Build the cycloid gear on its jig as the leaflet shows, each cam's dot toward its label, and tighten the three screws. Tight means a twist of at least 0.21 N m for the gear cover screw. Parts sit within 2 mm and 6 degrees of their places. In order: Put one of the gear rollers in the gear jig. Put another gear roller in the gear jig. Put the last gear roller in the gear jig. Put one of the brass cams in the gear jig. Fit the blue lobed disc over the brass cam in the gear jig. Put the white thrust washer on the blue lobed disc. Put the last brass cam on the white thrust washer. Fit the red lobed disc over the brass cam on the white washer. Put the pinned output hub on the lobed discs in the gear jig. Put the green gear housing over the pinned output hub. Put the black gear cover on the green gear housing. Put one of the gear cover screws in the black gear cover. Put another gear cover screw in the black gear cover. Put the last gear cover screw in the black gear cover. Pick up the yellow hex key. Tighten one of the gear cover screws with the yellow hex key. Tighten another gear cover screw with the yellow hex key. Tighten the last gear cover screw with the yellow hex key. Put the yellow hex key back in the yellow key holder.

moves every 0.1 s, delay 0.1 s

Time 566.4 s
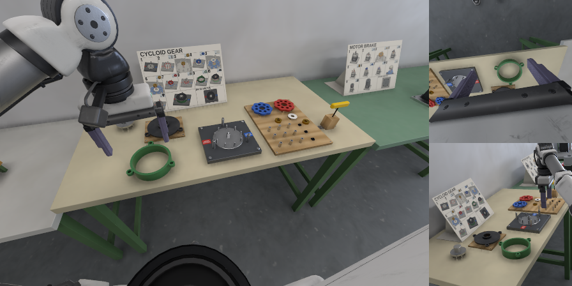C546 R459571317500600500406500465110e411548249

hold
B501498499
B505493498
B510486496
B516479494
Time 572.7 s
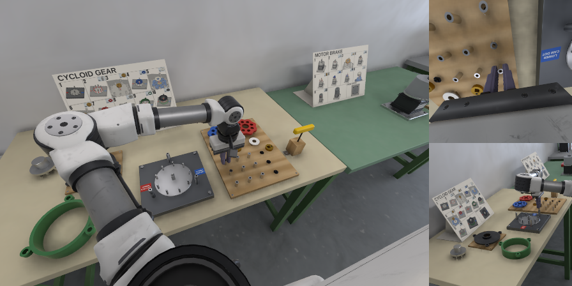C546 R513631352500600500406500465011e434559309

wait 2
R500490500
R499478500
R496469500
R490467499
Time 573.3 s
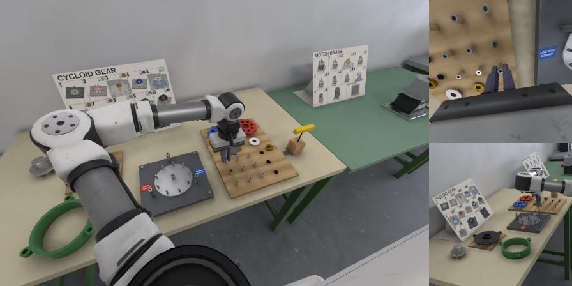C546 R513628352500600500406500465011e434557308

R474471498
R457478497
R448488496
R445496495
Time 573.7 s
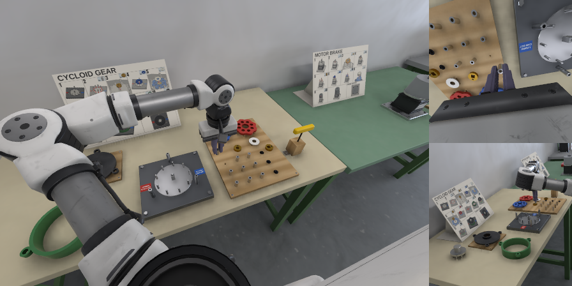C546 R502614352500600500406500465011e428552299

R445500495
R445501495
R447505496
R452510497
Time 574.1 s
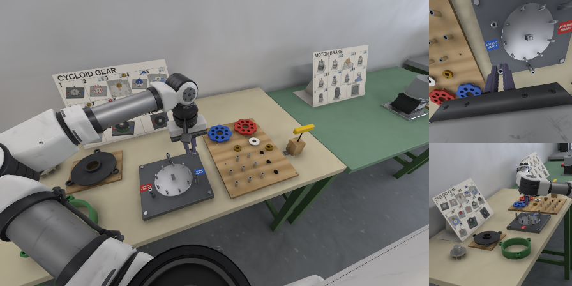C546 R478613350500600500406500465011e417555283

R467517498
R483519499
R495513499
R499505500
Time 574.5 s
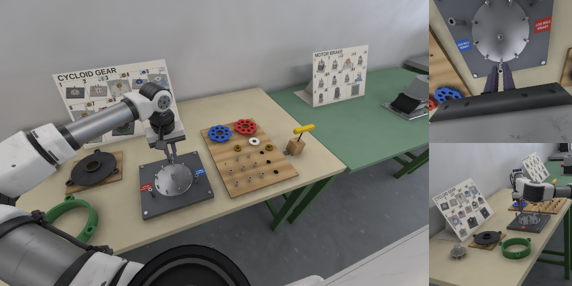C546 R464619349500600500406500465011e412560274

hold
hold
R500502500
R500505500
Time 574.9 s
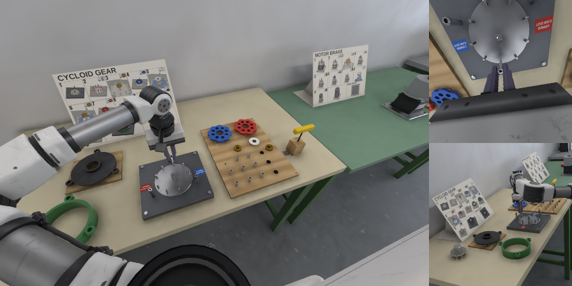C546 R463621349500600500406500465011e412560274

R500506500
R500506500
R500507500
R500509500
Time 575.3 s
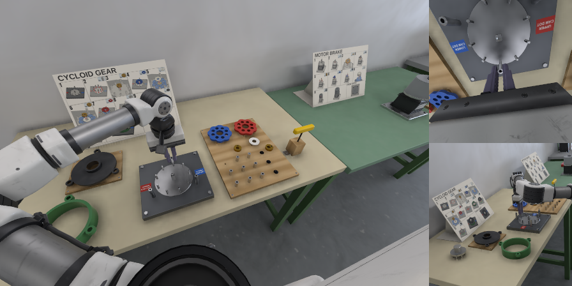C546 R463623349500600500406500465011e412561274

R500508500
R500507500
R500507500
R500507500500500500514
